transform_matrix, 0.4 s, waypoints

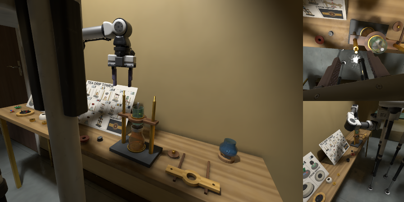R 496 -67 323, 0 0 -100, 17 -98 0, 57. Base. Camera -72 -369 432, 92 26 -28, 29 -96 6
matrix: 0.985 0.174 0.003 0.496 0.174 -0.985 -0.003 -0.067 0.002 0.003 -1.000 0.323; gripper: 0.057
base: 0.000 0.000 0.000

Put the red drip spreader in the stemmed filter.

matrix: 0.970 0.245 -0.001 0.493 0.245 -0.970 0.003 0.019 0.000 -0.003 -1.000 0.300; gripper: 0.065
